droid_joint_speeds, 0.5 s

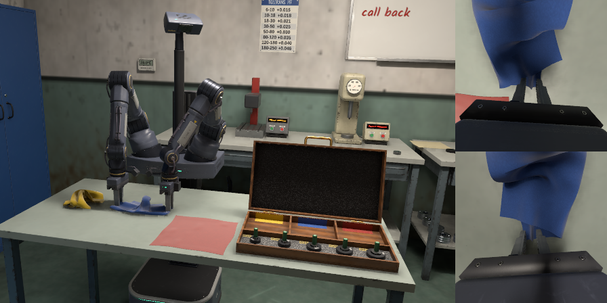R joints -25 55 -22 105 -5 26 -74, 446 -120 13, 0 0 -100, 100 -1 0, 20. L joints -5 54 7 105 -49 34 -38, 443 108 13, 1 0 -100, -100 1 -1, 20. Torso joints 596. Base. Camera 1871 603 636, -96 -17 -24, -18 98 3

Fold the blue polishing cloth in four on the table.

[0.00, 0.00, 0.00, 0.01, 0.00, -0.01, 0.00, 0.93, 0.01, -0.01, 0.00, 0.01, 0.00, -0.02, 0.00, 0.93, 0.000, 0.000, 0.000, 0.000]
